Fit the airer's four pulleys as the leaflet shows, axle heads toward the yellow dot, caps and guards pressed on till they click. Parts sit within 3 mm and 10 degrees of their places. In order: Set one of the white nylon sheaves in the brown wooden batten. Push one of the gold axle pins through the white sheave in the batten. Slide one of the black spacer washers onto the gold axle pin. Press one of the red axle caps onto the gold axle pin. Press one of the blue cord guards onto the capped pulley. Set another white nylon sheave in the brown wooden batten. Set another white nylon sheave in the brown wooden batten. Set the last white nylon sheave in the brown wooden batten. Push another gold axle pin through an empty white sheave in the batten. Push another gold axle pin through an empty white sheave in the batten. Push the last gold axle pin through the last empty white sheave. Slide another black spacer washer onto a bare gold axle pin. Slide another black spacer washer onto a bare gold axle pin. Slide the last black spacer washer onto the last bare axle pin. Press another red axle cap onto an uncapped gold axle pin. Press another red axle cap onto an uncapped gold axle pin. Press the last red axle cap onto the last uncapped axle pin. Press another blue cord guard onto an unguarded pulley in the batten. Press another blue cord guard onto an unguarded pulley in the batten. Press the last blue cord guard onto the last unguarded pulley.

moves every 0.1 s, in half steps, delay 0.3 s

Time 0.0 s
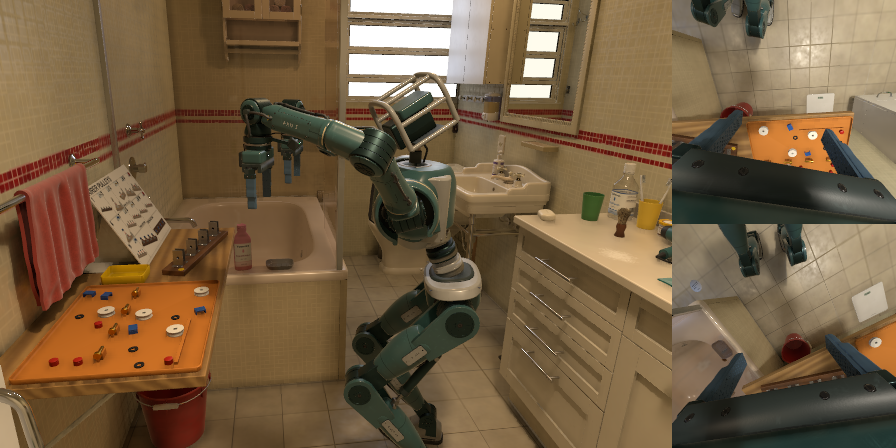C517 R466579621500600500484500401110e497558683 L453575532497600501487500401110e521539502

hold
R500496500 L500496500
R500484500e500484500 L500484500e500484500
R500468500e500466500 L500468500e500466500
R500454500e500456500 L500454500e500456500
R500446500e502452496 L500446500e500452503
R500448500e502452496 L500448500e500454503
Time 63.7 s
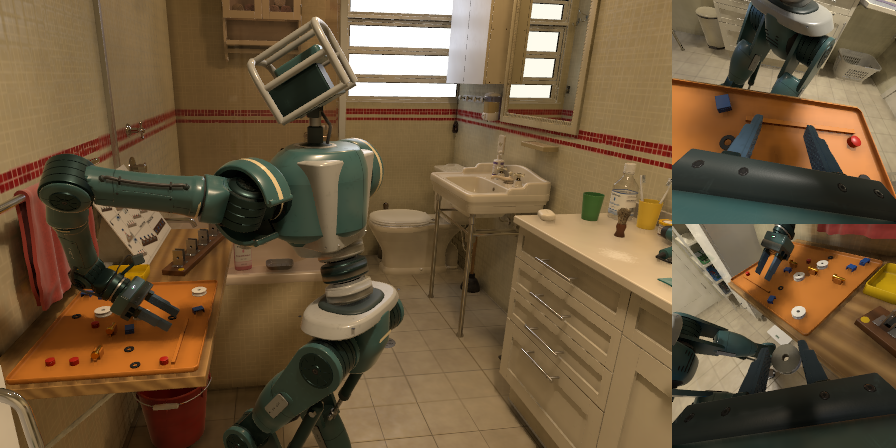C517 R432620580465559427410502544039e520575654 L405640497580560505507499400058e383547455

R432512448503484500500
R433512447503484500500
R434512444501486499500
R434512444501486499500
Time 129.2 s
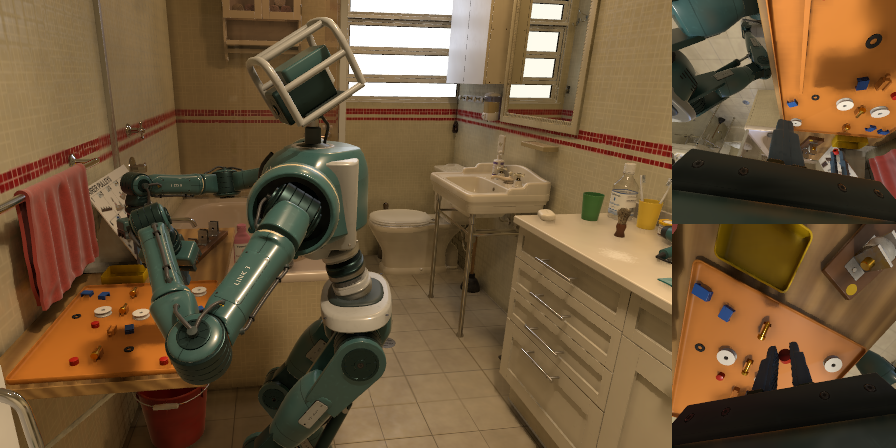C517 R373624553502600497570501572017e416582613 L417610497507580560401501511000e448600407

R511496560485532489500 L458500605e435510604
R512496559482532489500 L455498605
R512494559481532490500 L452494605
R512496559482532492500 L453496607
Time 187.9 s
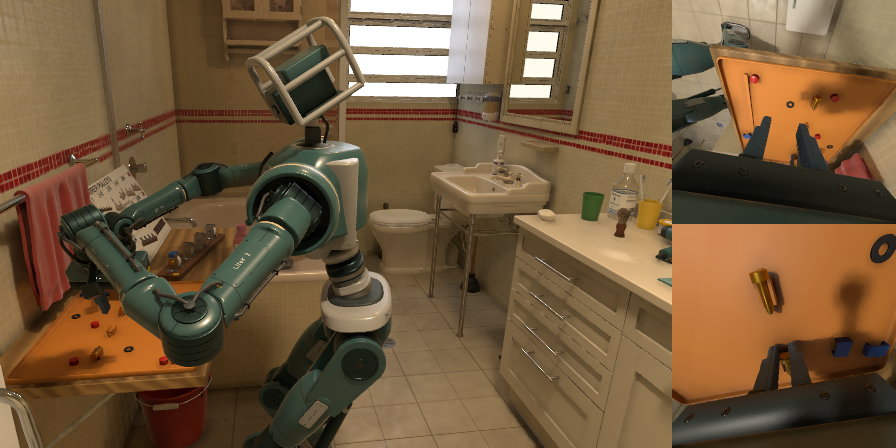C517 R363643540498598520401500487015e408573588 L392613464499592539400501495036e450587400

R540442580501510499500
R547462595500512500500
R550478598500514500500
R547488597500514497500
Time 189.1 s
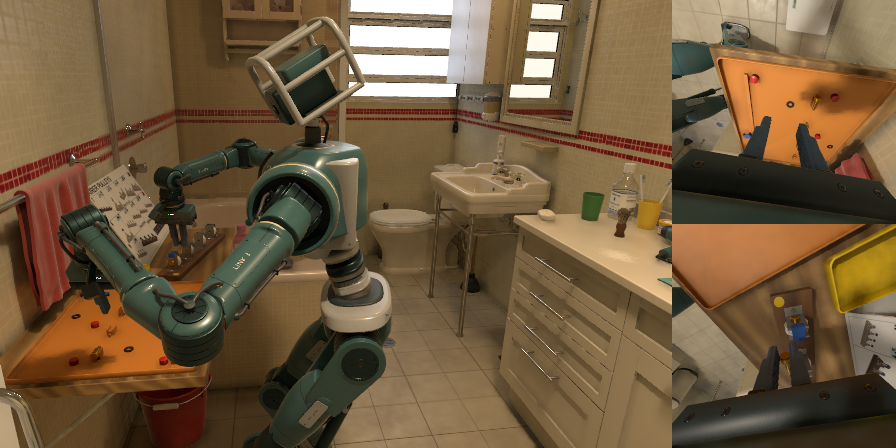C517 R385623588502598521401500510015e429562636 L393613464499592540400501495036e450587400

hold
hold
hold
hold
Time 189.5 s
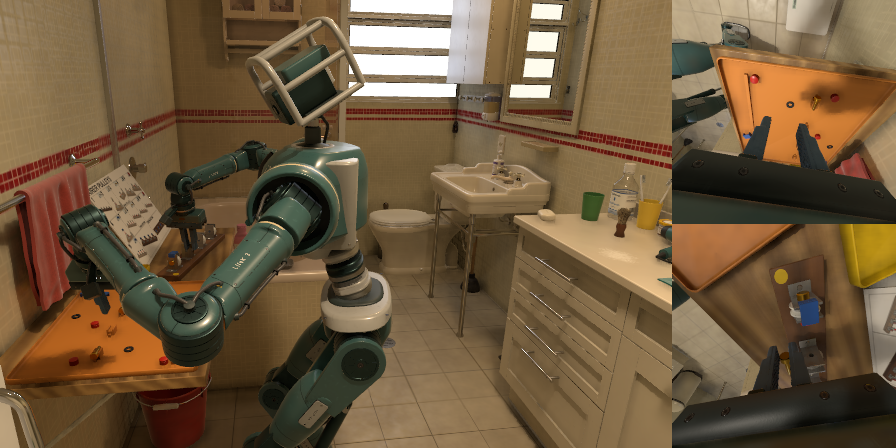C517 R389629594503598520401500514015e434564641 L392613464499592539400501495036e450587400

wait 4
R484508501
R467518500
R460526501
R460532504
R471530507500500500500
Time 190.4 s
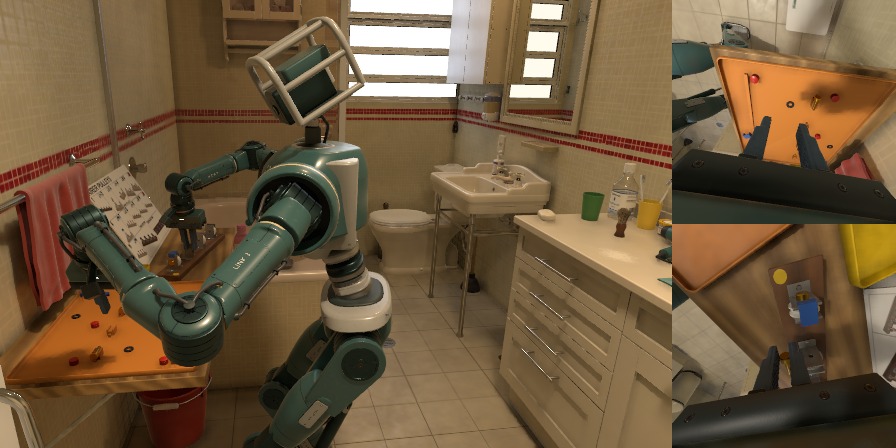C517 R388630595503598520401500514015e434564640 L393613464499592539400501495036e450587400

R483526508
R493514504
hold
hold
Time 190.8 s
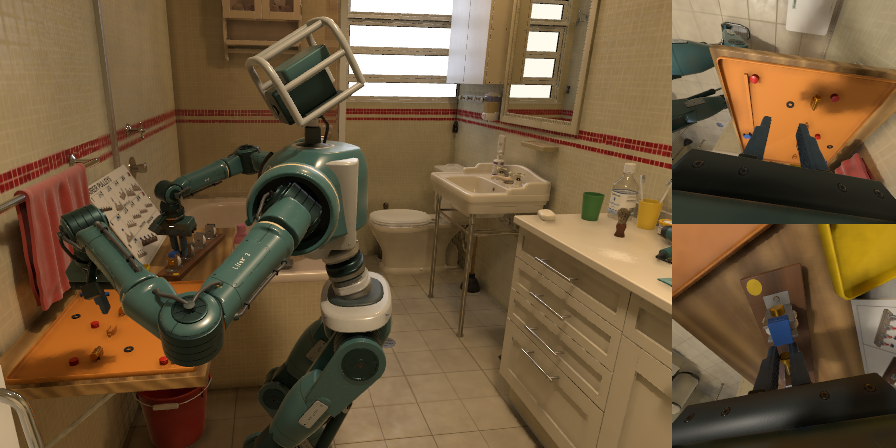C517 R380636595503598520401500514015e430567637 L392613464499592539400501495036e450587400

R500500500
hold
R500500506
R502500514
R502500517
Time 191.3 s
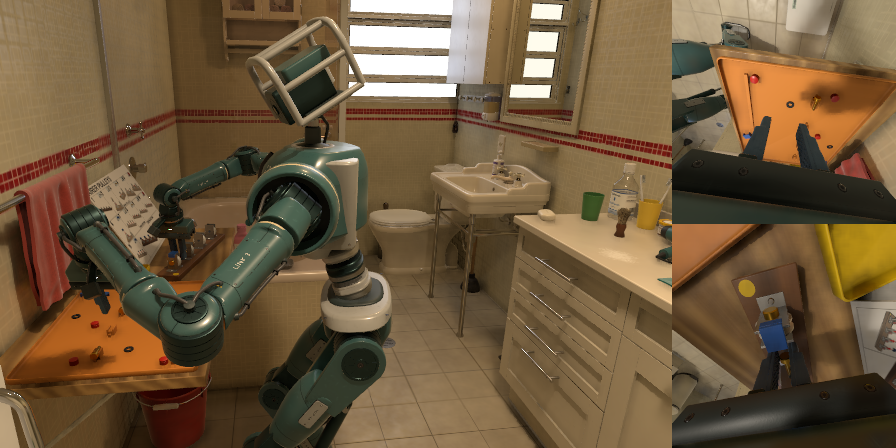C517 R379638596503598520401500514015e430568636 L393613464499592539400501495036e450587400

hold
hold
hold
R500500508
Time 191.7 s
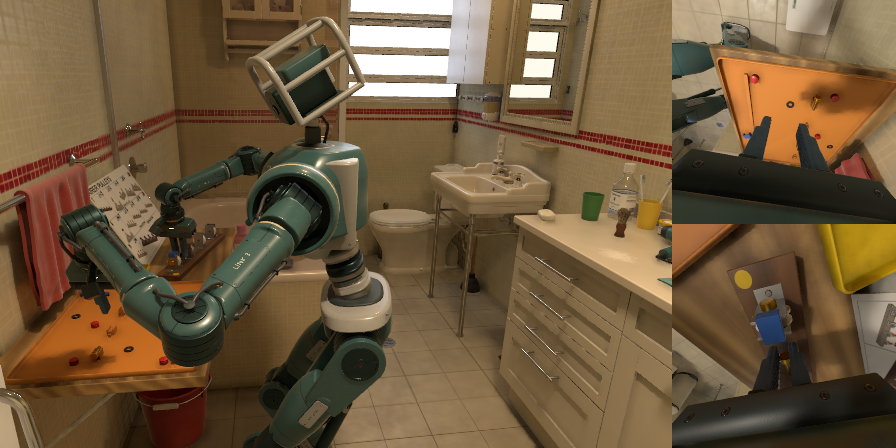C517 R379638598503598520401500514015e431568638 L393613464499592539400501495036e450587400

R502498517
R503498524
R503498524
R503498521
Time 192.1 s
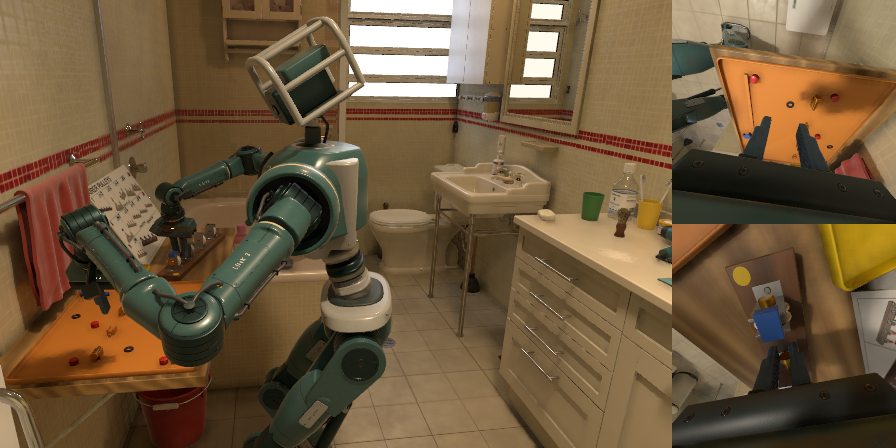C517 R379638600503598521401500514015e431568638 L393613464499592539400501495036e450587400

R503498516
hold
R500498506
hold
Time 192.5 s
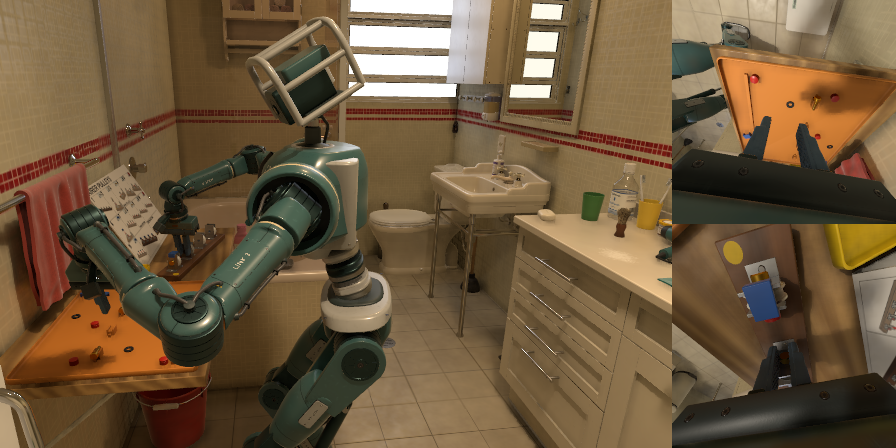C517 R380637604503598520401500514015e434568641 L393613464499592539400501495036e450587400

hold
hold
R501500504501500499517 L491508502497498500500
R500498503 L479518503494496500500
R499490496 L460532504490494498500
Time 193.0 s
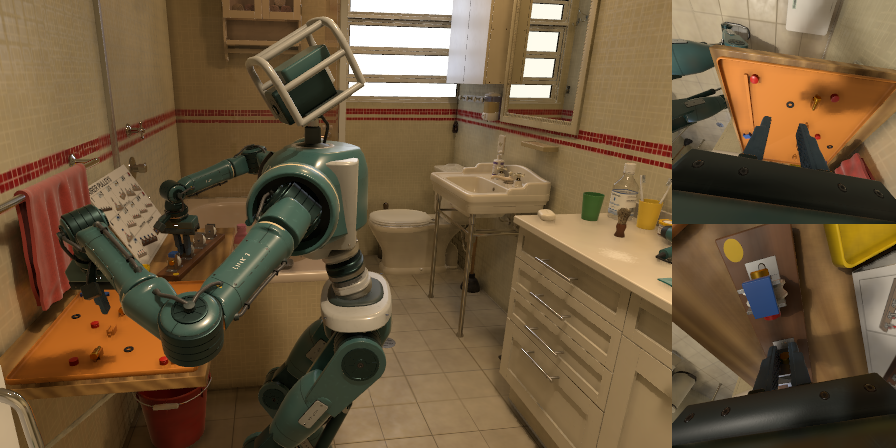C517 R380637604503598520401500513015e435567641 L393613464499592539400501495036e450587400

R496476490 L445544501486492499500
R498452489e496474498 L437554505484490501500
R506432489500500500504 L439560509484490501500
R528428480 L451562512489492499500
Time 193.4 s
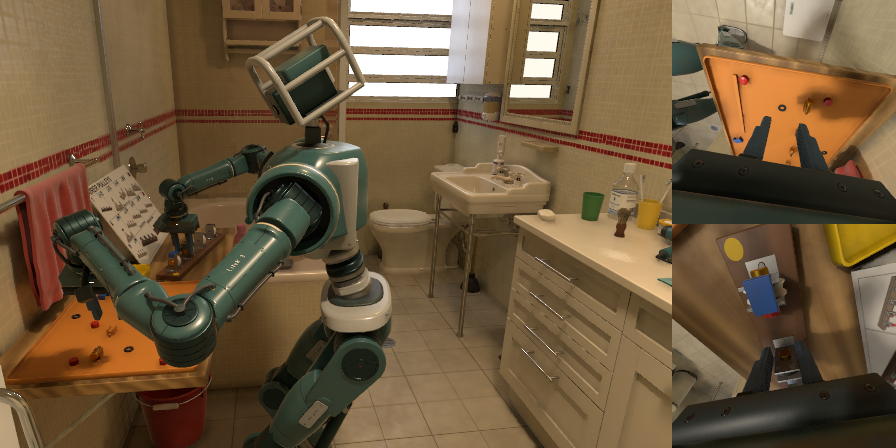C517 R380636604503598520401501513032e435567641 L386618465499594534400502492036e446589403

R553436469 L467562511492494500500
R564452461 L484552509
R563464459500502500500 L493536507
R548478470 L497518503
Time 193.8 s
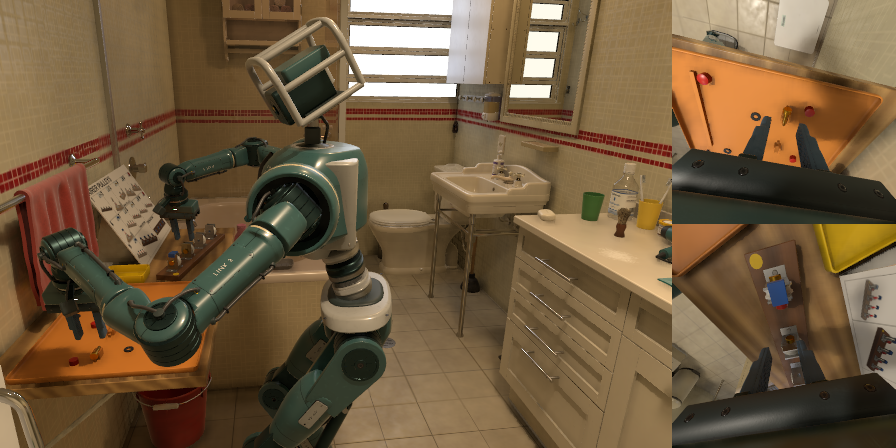C517 R384622601503598520401500513036e435562642 L375631467498597525401502485036e437595411

R532484482
R516494491
hold
hold
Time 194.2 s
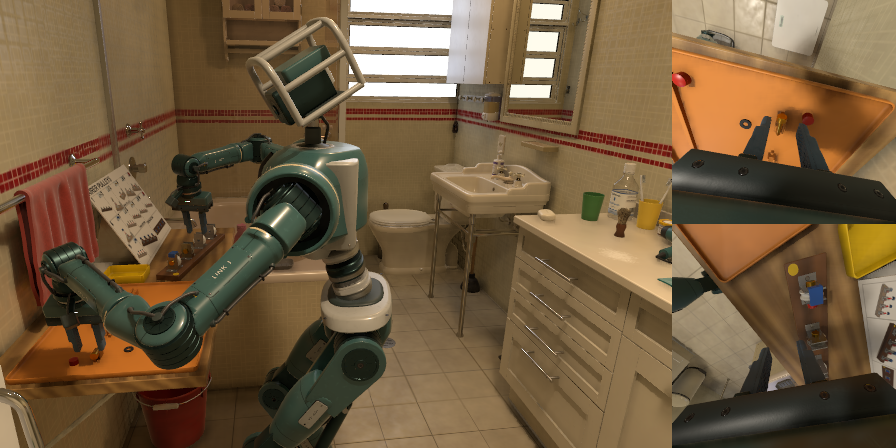C517 R395615593503598520401500514036e438559643 L373637468497597524401501484036e436598414

R500500500
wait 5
L502506496
L503514492
L506516492
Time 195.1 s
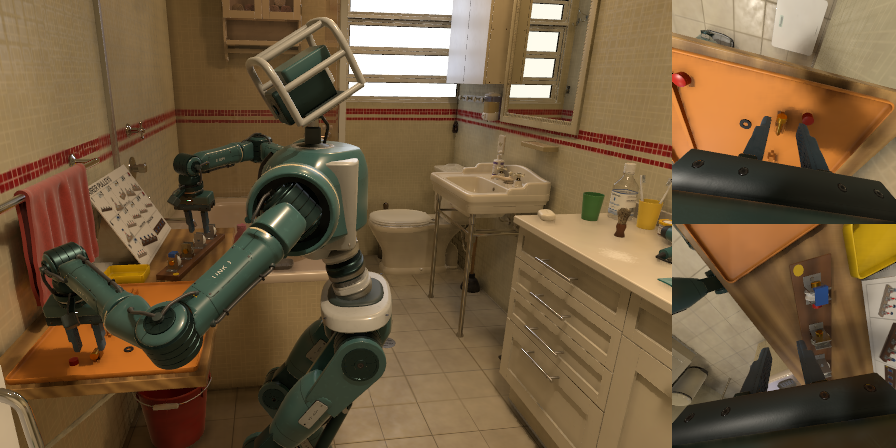C517 R397615593503598520401500514036e438559643 L373637468497597524401501484036e437598414

L506514492500498500500
L504508496
hold
hold
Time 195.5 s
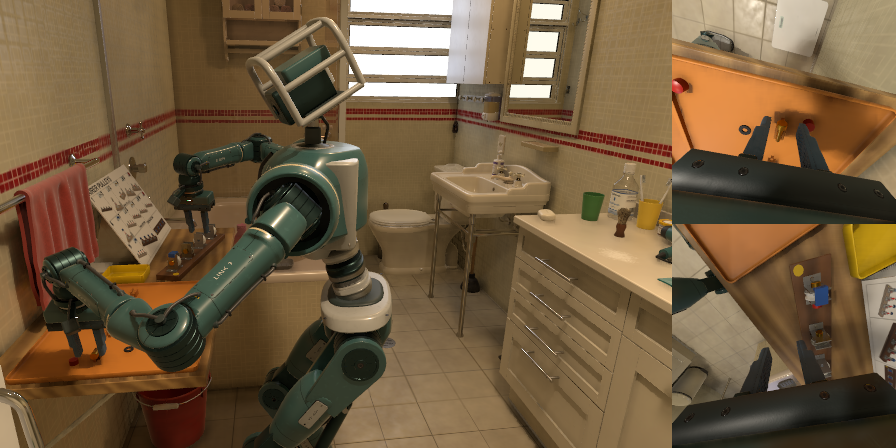C517 R397615593503598520401500514036e438559643 L374640466497597524401501484036e438598413

hold
L499506499
L499512499
L500516500
L501516501
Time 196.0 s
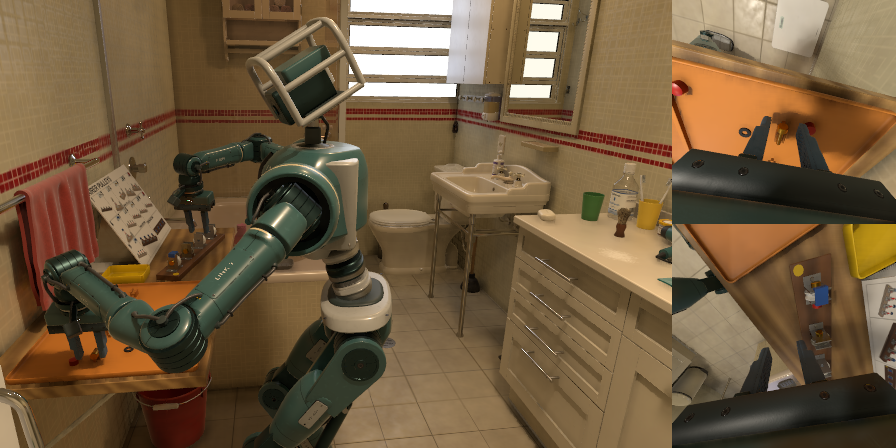C517 R397615593503598520401500514036e438559643 L374641466497597524401501483036e439599412

L501510501
hold
hold
L500500500500500500474
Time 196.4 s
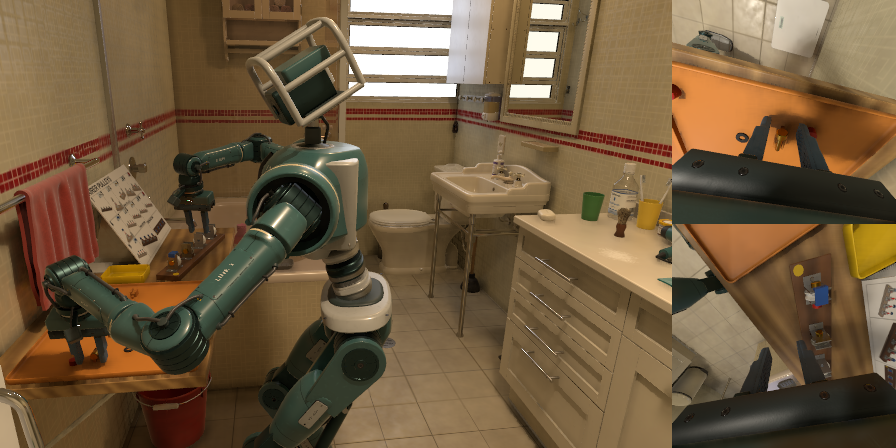C517 R397615593503598520401500514036e438559643 L374644466497597524401501483036e439600413

hold
hold
hold
hold
hold
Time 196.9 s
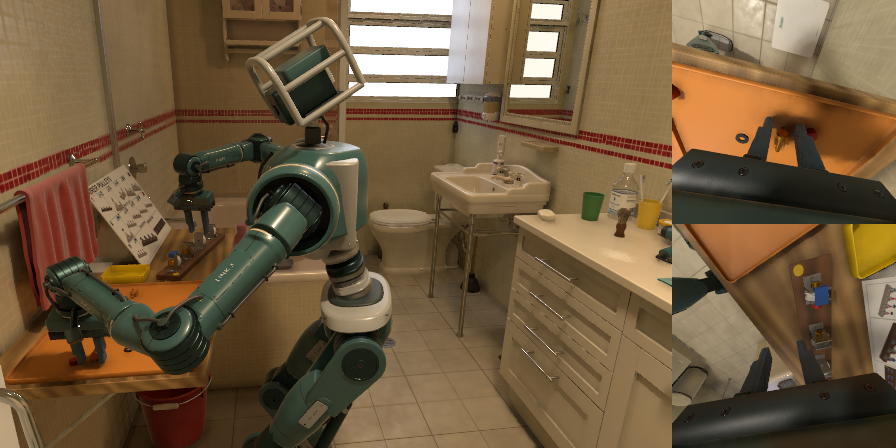C517 R397615593503598520401500514036e438559643 L374644466497597524401501483025e439600413

hold
L500500500500500500494
hold
hold
L500500500500500500504
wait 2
L500488500
L500474500
L500448503
L498428507499496499500
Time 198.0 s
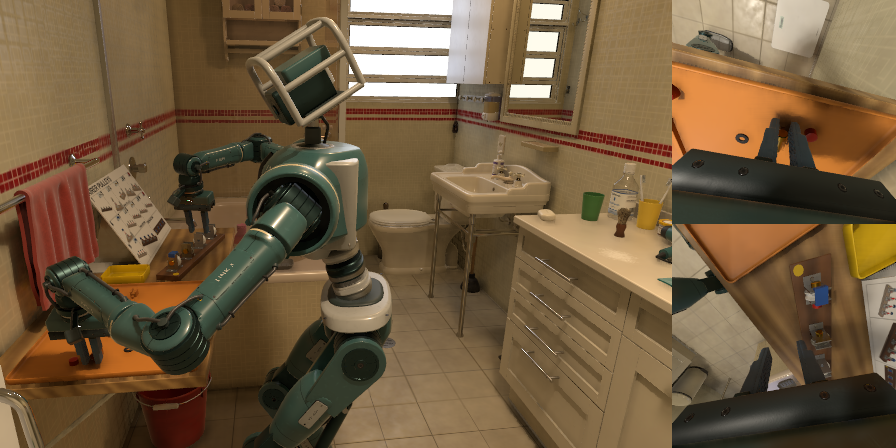C517 R397615593503598520401500514036e438559643 L374644466497597524401501483015e439600413

L490422528500488500500
L483428550500480500500
L481438560500478500500
L483446559500478500500
